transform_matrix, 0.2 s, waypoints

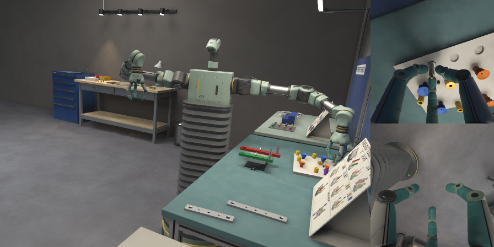R 283 -420 270, 0 0 -100, 1 -100 0, 63, tips 0 -39 147, 34 20 147, -34 20 147. L 278 757 56, 0 0 -100, 100 3 0, 19, tips 0 16 147, 16 -9 147, -16 -9 146. Base. Camera 1835 252 513, -95 -21 -23, -24 97 7
right matrix: 1.000 0.010 -0.001 0.283 0.010 -1.000 0.000 -0.420 -0.001 0.000 -1.000 0.270; gripper: 0.063; thumb: 0.000 -0.039 0.147; index: 0.034 0.020 0.147; middle: -0.034 0.020 0.147
left matrix: -0.031 1.000 -0.002 0.278 1.000 0.031 0.003 0.757 0.003 -0.002 -1.000 0.056; gripper: 0.019; thumb: 0.000 0.016 0.147; index: 0.016 -0.009 0.147; middle: -0.016 -0.009 0.146
base: 0.000 0.000 0.000

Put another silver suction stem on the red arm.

right gripper: 0.062; thumb: 0.000 -0.040 0.147; middle: -0.034 0.019 0.147
left matrix: -0.030 1.000 -0.002 0.277 1.000 0.030 0.002 0.758 0.003 -0.002 -1.000 0.054; gripper: 0.010; thumb: 0.000 0.012 0.147; index: 0.011 -0.006 0.146; middle: -0.011 -0.007 0.146
